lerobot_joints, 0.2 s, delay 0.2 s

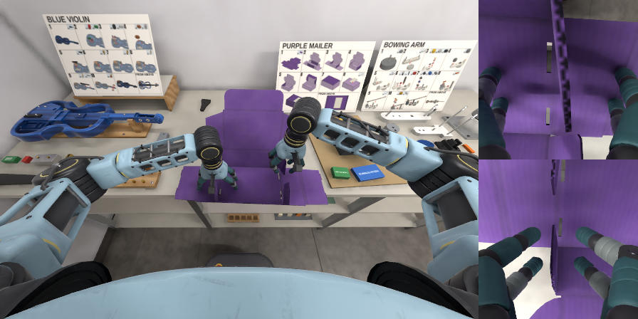R joints 66 46 -72 113 75 -97 -27, 426 -156 68, 0 0 -100, -1 100 0, 34, tips 19 -25 131, 19 25 131, -19 26 131, -19 -26 131. L joints 59 34 -77 112 65 -95 -15, 388 78 14, 0 0 -100, -1 100 0, 112, tips 19 65 131, 19 -65 131, -19 -65 131, -19 66 131. Torso joints 702. Base. Head 0 55. Camera 123 -2 541, 57 0 -82, 0 -100 0
{"right_j1.pos": 66.1, "right_j2.pos": 45.6, "right_j3.pos": -72.2, "right_j4.pos": 112.7, "right_j5.pos": 74.7, "right_j6.pos": -96.6, "right_j7.pos": -27.1, "right_grip.pos": 31, "right_thumb_x.pos": 18.6, "right_thumb_y.pos": -25.1, "right_thumb_z.pos": 131.0, "right_index_x.pos": 18.6, "right_index_y.pos": 25.5, "right_index_z.pos": 130.6, "right_middle_x.pos": -18.6, "right_middle_y.pos": 25.5, "right_middle_z.pos": 130.6, "right_ring_x.pos": -18.6, "right_ring_y.pos": -25.6, "right_ring_z.pos": 130.7, "left_j1.pos": 59.1, "left_j2.pos": 33.8, "left_j3.pos": -76.9, "left_j4.pos": 112.5, "left_j5.pos": 64.6, "left_j6.pos": -94.9, "left_j7.pos": -14.7, "left_grip.pos": 100, "left_thumb_x.pos": 18.7, "left_thumb_y.pos": 65.3, "left_thumb_z.pos": 131.0, "left_index_x.pos": 18.6, "left_index_y.pos": -65.3, "left_index_z.pos": 130.7, "left_middle_x.pos": -18.6, "left_middle_y.pos": -65.4, "left_middle_z.pos": 130.7, "left_ring_x.pos": -18.6, "left_ring_y.pos": 65.6, "left_ring_z.pos": 130.7, "t1.pos": 701.6, "forward.pos": 0.0, "left.pos": 0.0, "turn_left.pos": 0.0, "pan.pos": 0.1, "tilt.pos": 55.0}

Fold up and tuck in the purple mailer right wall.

{"right_j1.pos": 63.6, "right_j2.pos": 45.6, "right_j3.pos": -73.8, "right_j4.pos": 111.7, "right_j5.pos": 71.7, "right_j6.pos": -93.8, "right_j7.pos": -27.8, "right_grip.pos": 24, "right_thumb_x.pos": 18.7, "right_thumb_y.pos": -20.1, "right_thumb_z.pos": 130.4, "right_index_x.pos": 18.6, "right_index_y.pos": 19.7, "right_index_z.pos": 130.1, "right_middle_x.pos": -18.6, "right_middle_y.pos": 19.8, "right_middle_z.pos": 130.1, "right_ring_x.pos": -18.6, "right_ring_y.pos": -19.6, "right_ring_z.pos": 129.9, "left_j1.pos": 58.0, "left_j2.pos": 34.3, "left_j3.pos": -77.3, "left_j4.pos": 112.1, "left_j5.pos": 63.5, "left_j6.pos": -93.9, "left_j7.pos": -12.8, "left_grip.pos": 89, "left_thumb_x.pos": 20.2, "left_thumb_y.pos": 63.8, "left_thumb_z.pos": 131.0, "left_index_x.pos": 18.6, "left_index_y.pos": -59.3, "left_index_z.pos": 132.7, "left_middle_x.pos": -18.6, "left_middle_y.pos": -52.9, "left_middle_z.pos": 134.6, "left_ring_x.pos": -18.6, "left_ring_y.pos": 56.9, "left_ring_z.pos": 133.0, "t1.pos": 700.7, "forward.pos": 0.0, "left.pos": 0.1, "turn_left.pos": 0.0, "pan.pos": 0.1, "tilt.pos": 54.9}
